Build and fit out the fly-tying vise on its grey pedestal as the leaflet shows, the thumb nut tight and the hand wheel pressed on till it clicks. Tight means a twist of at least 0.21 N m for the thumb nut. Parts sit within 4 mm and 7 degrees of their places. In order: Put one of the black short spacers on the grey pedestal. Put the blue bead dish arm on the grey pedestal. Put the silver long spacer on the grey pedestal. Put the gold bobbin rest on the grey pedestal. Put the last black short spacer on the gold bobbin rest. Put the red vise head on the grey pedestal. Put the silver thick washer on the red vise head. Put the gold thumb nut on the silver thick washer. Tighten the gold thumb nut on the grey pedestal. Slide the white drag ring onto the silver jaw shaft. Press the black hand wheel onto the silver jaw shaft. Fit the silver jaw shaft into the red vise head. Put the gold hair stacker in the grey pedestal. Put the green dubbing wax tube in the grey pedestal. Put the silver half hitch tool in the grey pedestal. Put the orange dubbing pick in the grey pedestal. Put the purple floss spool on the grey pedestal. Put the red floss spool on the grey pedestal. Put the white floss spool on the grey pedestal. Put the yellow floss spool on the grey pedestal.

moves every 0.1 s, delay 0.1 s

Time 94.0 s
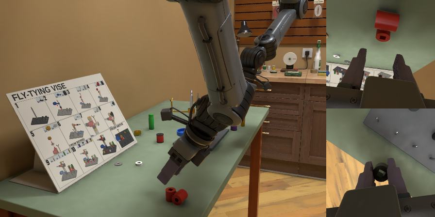C514 R561578529468594489468500595025e633482592 L502590435451582529449500414047e513480364

R478472507500503500500
R477473508500503500500
R475474509500503500500
R474475511500503500500
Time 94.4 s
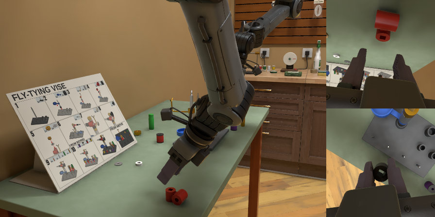C514 R552565532468594490472500596025e629480596 L502590435451582529449500414047e513480364

R474476510500503500500
R474477509500503500500
R472481510500503499500
R470486511500502499500e458520499
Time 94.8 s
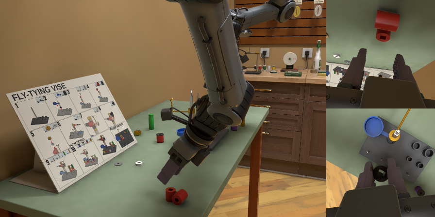C514 R540554536466594492476500597025e621484597 L502590435451582529449500414047e513480364

R472496511
R477504510
R484507505
R488506503500501500500
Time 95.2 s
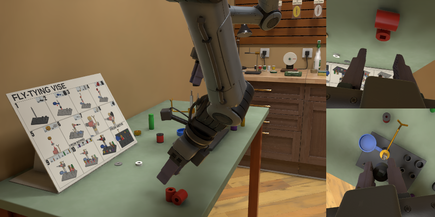C514 R528551541467594493478500598025e608491596 L502590435451582529449500414047e513480364

R494505501
R499504500
R501503499
hold
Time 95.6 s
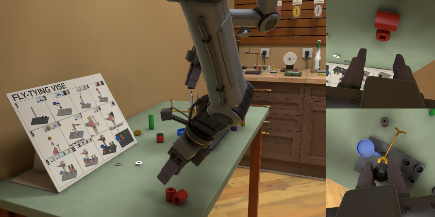C514 R525553542467594493479500598025e606492595 L502590435451582529449500414047e513480364

hold
hold
hold
R499501501
R499503501
